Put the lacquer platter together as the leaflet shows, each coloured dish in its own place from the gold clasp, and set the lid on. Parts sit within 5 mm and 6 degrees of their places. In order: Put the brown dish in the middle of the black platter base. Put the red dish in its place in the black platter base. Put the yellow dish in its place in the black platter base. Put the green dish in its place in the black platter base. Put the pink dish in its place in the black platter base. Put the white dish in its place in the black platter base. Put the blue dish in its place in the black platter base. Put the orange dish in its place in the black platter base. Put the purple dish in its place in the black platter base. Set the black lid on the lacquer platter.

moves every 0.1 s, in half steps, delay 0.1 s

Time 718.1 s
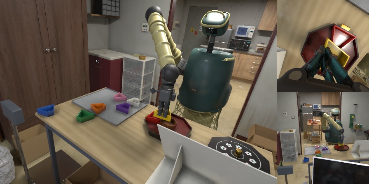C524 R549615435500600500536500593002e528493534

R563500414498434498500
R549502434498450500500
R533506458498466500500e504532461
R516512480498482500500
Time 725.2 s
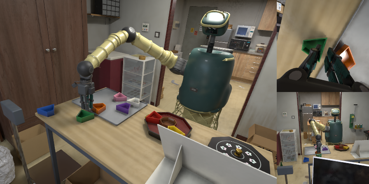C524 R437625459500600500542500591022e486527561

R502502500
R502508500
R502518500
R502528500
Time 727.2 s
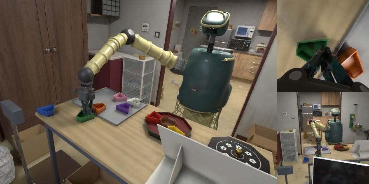C524 R437635459500600500542500591002e485530559

hold
hold
R500488500e498500504
R500474500e501494508
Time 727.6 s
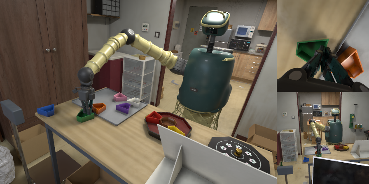C524 R437634459500600500542500591002e485530559

R502446500e507480511
R504420500e512468513
R514418498500502500500e516464512
R528434497500504500500e515466510
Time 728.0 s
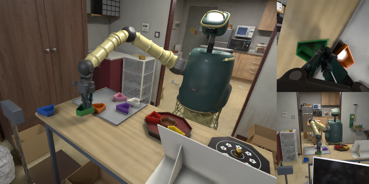C524 R437622459500600499542500591002e486526562

R554464496502510500500
R582484493502514500500
R608496492500518500500
R624496492500522500500
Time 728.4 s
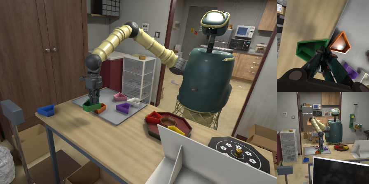C524 R448615458500600500548500588002e491518563

R626498493500522498500e534452498
R628500493500522498500e536454494
R626500495500524498500e541454489
R626496495502524498500e546454483
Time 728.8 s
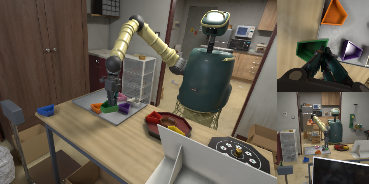C524 R478615456499600500563501577002e499506563

R628498493502522498500e550454478
R628500493500522498500e555454473
R626500493500522498500e557456471
R628500493500524498500e561458467
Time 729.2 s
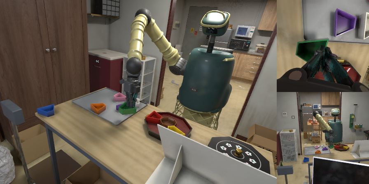C524 R505615455500600500576500565002e510496558

R630498491500524500500e566458464
R630498491500522500500e572460463
R628498491500522498500
R628500491500522498500
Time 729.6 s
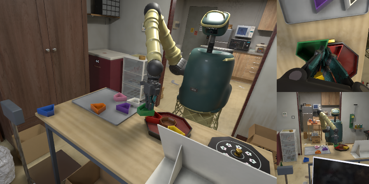C524 R533615453499600500586501551002e525486551

R626498491500522498500
R628498491500522498500
R628498491500522498500
R626498489500522500500e587478466
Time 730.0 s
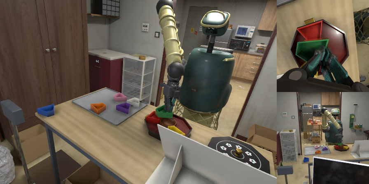C524 R561615452500600500593500536002e544479542

R618498490500522500500
R606500492500520498500
R582500495500514498500
R554504498500508498500
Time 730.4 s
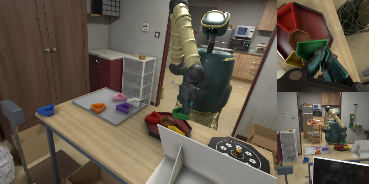C524 R585615450499600500598501521002e563474535

R526510497
R510514497
R502510498
hold
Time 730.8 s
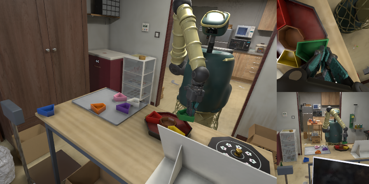C524 R590617449500600500598500519002e568474532

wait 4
R500500500
hold
hold
R498512500500502500500
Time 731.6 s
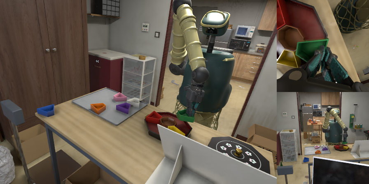C524 R590617449500600500598500519002e568475532

R496524502
R498530502
R500532500
R498530500
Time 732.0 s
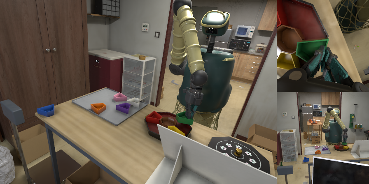C524 R589622450500600500598500518002e568476529

R496530500
R496528500
R500524500
R502518498
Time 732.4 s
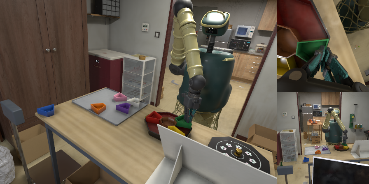C524 R588629450500600500598500518002e569479525

R500512500
hold
hold
hold
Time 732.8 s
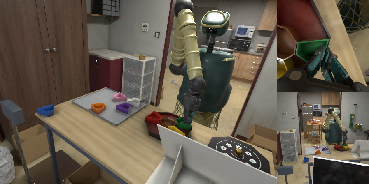C524 R589631450500600500598500518002e569480523

R500500500500500500516
hold
hold
hold
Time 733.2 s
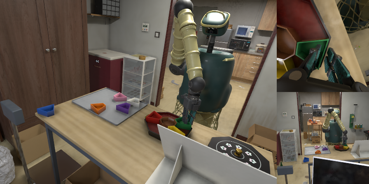C524 R588631450500600500598500518022e569480523

R502500500
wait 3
R500488500
R500474500
R498452500
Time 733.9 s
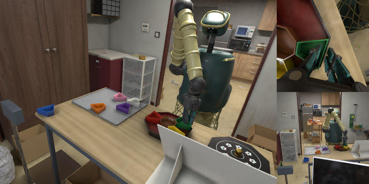C524 R589630450500600500598500518022e569479523

R494440505
R482452514500498500500
R465478528500494500500
R439494547500490500500
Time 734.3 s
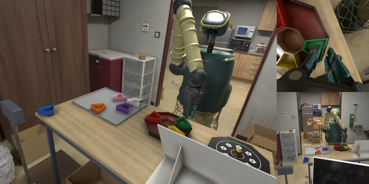C524 R587620451500600499598500519022e567475532

R419498562500488500500e430494558
R404498574502488500500e421496568
R398500578502486500500e422496575
R398500576500484500500
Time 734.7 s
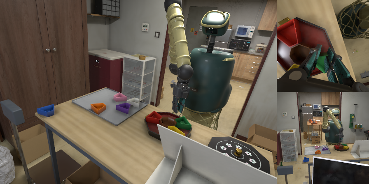C524 R571619463501600500596500527022e554473544

R398500576500484502500
R398500576502486502500
R398500576502486502500
R400500576500486502500e438514592
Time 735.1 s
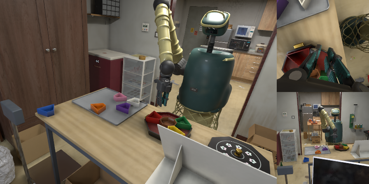C524 R549619480501600499593499537022e538474562

R400500574500486502500e440518593
R398500574502486502500e447522595
R398500574502486502500e451526594
R398500574502484502500e455528596
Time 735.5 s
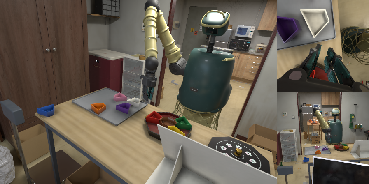C524 R527619496501600499588499547022e525478584

R398498574500484502500e461530597
R398498576500486504500e467534596
R398498574502486504500e471536596
R403498570502486502500e476536585
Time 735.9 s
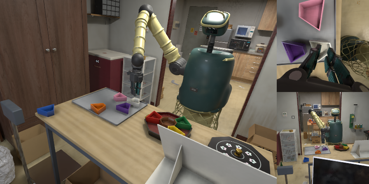C524 R505619513501600499582500557022e515486606

R413500562502488502500e482534573
R437500548502492502500e490522552
R459500531502494502500e495514529
R479506512e497504506
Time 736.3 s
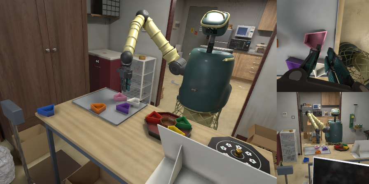C524 R488619526501600499577499564022e510494623

R494518503e493502493
R500522500e492500487
R500520500500500502500e495502489
R500510500
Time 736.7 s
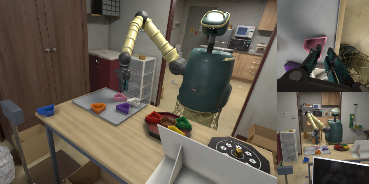C524 R485623528501600500576499565022e508495623

hold
hold
R502500500
hold
hold
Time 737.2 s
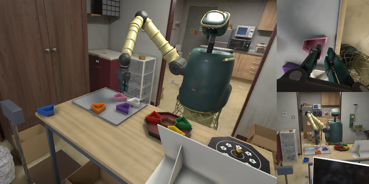C524 R485624528500600500576500565022e508495622

R502508500
R502520500
R502530498
R502532498
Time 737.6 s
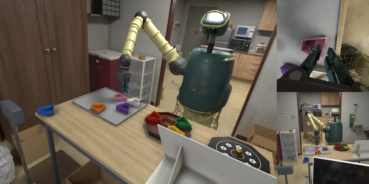C524 R485627528500600500576500565022e508496621

R502528500
R502524502
R500514500
R500506498
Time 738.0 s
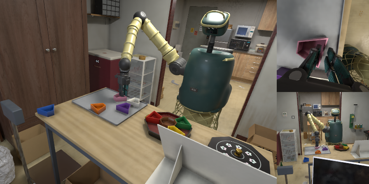C524 R485633529500600500576500565022e505497617

hold
R502500500
R502500500500500500478
hold
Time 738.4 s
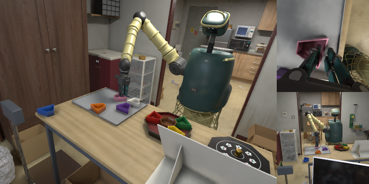C524 R485634528500600500576500565022e505497617

hold
hold
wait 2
R500490500
R500474500e508496517
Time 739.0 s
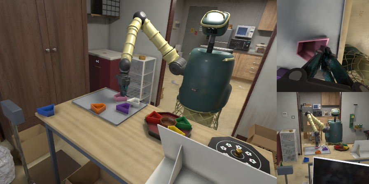C524 R485634528500600500576500565002e505497617

R500446500e518490532
R502424500e527484539
R509424495e528480529
R520440486e525480511
